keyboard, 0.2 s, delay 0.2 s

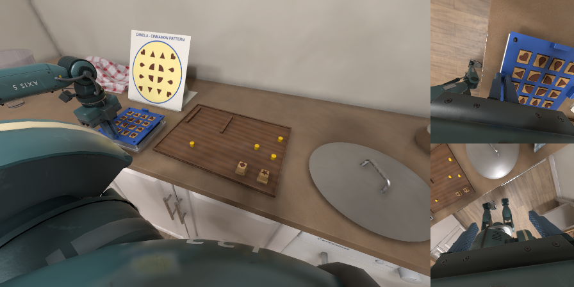R 288 -15 70, 0 100 0, 80 0 -60, 110. L -340 374 427, 0 100 0, 36 0 93, 7. Base. Head 37 44. Camera 1346, 0 70 72, 100 0 0

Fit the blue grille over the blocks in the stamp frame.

L> f7 x7
